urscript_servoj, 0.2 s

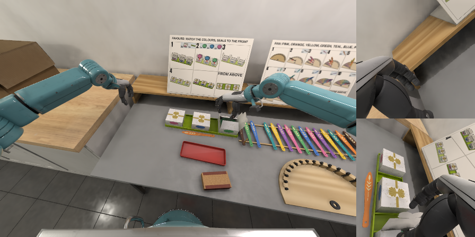R joints 80 55 -78 97 82 -51 -2, 549 -225 950, 0 2 -100, 74 67 1, 56, tips 15 8 124, 21 68 126, 4 91 125. L joints 82 44 -75 82 59 -61 35, 640 260 962, 0 0 -100, -99 11 0, 52, tips 15 -13 124, 21 -80 125, 4 -80 125. Torso joints 305. Base. Head 0 48. Camera 147 0 1359, 66 0 -75, 0 -100 0
servoj([1.3989, 0.9636, -1.3615, 1.6950, 1.4386, -0.8944, -0.0327]) # right
rq_move(105) # right
set_thumb([0.015, 0.008, 0.124]) # right
set_index([0.021, 0.068, 0.126]) # right
set_middle([0.004, 0.091, 0.125]) # right
servoj([1.4302, 0.7644, -1.3029, 1.4261, 1.0233, -1.0644, 0.6025]) # left
rq_move(118) # left
set_thumb([0.015, -0.013, 0.124]) # left
set_index([0.021, -0.080, 0.125]) # left
set_middle([0.004, -0.080, 0.125]) # left
set_torso([0.305])
set_base([0.000, 0.000, 0.0000])
set_head([-0.0013, 0.8435])

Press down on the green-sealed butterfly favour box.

servoj([1.3639, 1.0762, -1.3244, 1.6912, 1.5485, -0.8923, -0.1949]) # right
rq_move(106) # right
set_index([0.021, 0.069, 0.125]) # right
set_middle([0.004, 0.090, 0.125]) # right
rq_move(117) # left
set_thumb([0.015, -0.014, 0.124]) # left
set_middle([0.004, -0.079, 0.125]) # left
set_base([0.000, 0.000, 0.0001])
set_head([-0.0024, 0.8435])
